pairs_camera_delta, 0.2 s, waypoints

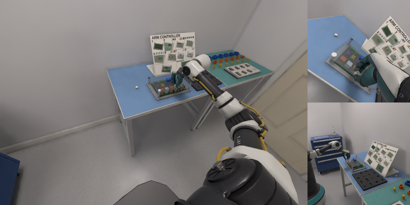R 138 -115 759, -8 68 73, -50 -66 56, 9, tips 15 34 124, 24 56 125, 5 60 125, -10 43 56, -22 42 51. Base. Head -36 40. Camera 574, 9 -68 -73

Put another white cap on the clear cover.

position x=+31 y=-11 z=+14 rotation rx=+0.4 ry=+0.3 rz=+0.4 grip=-9 thumb thumb_x=+1 thumb_y=+23 thumb_z=-10 index index_x=-2 index_y=-8 index_z=-3 middle middle_x=+0 middle_y=-16 middle_z=-8 ring ring_x=+0 ring_y=+0 ring_z=+0 little little_x=+1 little_y=-1 little_z=+1
